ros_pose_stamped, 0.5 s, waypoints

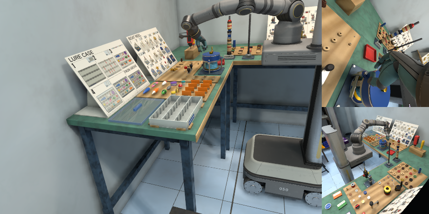R 514 30 916, -18 7 -98, -37 -93 0, 6, tips 14 26 90, 15 53 92, 5 36 62. Base. Camera 167 1428 1223, 40 -82 -42, -91 -39 -11
pose: {position: {x: 0.5136, y: 0.0295, z: 0.9161}, orientation: {x: -0.978, y: 0.186, z: 0.095, w: 0.020}}
gripper: {position: 0.0057}
thumb: {thumb_x: 0.0145, thumb_y: 0.0262, thumb_z: 0.0903}
index: {index_x: 0.0147, index_y: 0.0528, index_z: 0.0920}
middle: {middle_x: 0.0054, middle_y: 0.0363, middle_z: 0.0622}
base: {forward: 0.0000, left: 0.0000, turn_left: 0.000}

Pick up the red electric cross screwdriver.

pose: {position: {x: 0.5124, y: 0.0302, z: 0.9445}, orientation: {x: -0.970, y: -0.242, z: 0.004, w: 0.000}}
gripper: {position: 0.0056}
thumb: {thumb_x: 0.0148, thumb_y: 0.0256, thumb_z: 0.0903}
index: {index_x: 0.0146, index_y: 0.0526, index_z: 0.0918}
middle: {middle_x: 0.0053, middle_y: 0.0365, middle_z: 0.0619}
base: {forward: 0.0001, left: -0.0002, turn_left: 0.000}
